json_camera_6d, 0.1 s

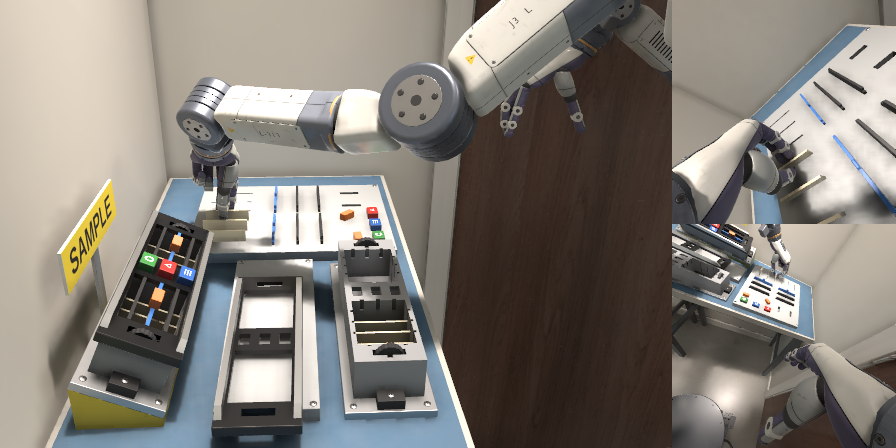R 357 -165 1110, 9 96 26, -97 2 24, 96, tips 15 -12 123, 21 106 124, 4 106 125, -13 107 122, -28 104 102. L -186 -27 1076, -10 90 43, 6 44 -90, 11, tips 14 -34 125, 23 -60 126, 6 -59 125, -10 -40 66, -21 -40 59. Base. Camera 470, 1 -90 -44
{"right": {"position": [0.357, -0.165, 1.110], "rotation": [-0.221, 0.275, -0.936, -0.972, 0.022, 0.236], "gripper": 0.096, "thumb": [0.015, -0.012, 0.123], "index": [0.021, 0.106, 0.124], "middle": [0.004, 0.106, 0.125], "ring": [-0.013, 0.107, 0.122], "little": [-0.028, 0.104, 0.102]}, "left": {"position": [-0.186, -0.027, 1.076], "rotation": [0.994, 0.060, 0.096, 0.060, 0.439, -0.897], "gripper": 0.011, "thumb": [0.014, -0.034, 0.125], "index": [0.023, -0.060, 0.126], "middle": [0.006, -0.059, 0.125], "ring": [-0.010, -0.040, 0.066], "little": [-0.021, -0.040, 0.059]}, "base": [0.000, 0.000, 0.000]}

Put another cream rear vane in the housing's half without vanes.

{"right": {"position": [0.357, -0.165, 1.110], "rotation": [-0.221, 0.275, -0.936, -0.972, 0.022, 0.236], "gripper": 0.096, "thumb": [0.015, -0.012, 0.123], "index": [0.021, 0.106, 0.124], "middle": [0.004, 0.106, 0.125], "ring": [-0.013, 0.107, 0.122], "little": [-0.028, 0.104, 0.102]}, "left": {"position": [-0.185, -0.023, 1.078], "rotation": [0.994, 0.059, 0.094, 0.058, 0.437, -0.898], "gripper": 0.011, "thumb": [0.014, -0.034, 0.125], "index": [0.023, -0.060, 0.126], "middle": [0.006, -0.059, 0.125], "ring": [-0.010, -0.040, 0.065], "little": [-0.021, -0.040, 0.059]}, "base": [0.000, 0.000, 0.000]}
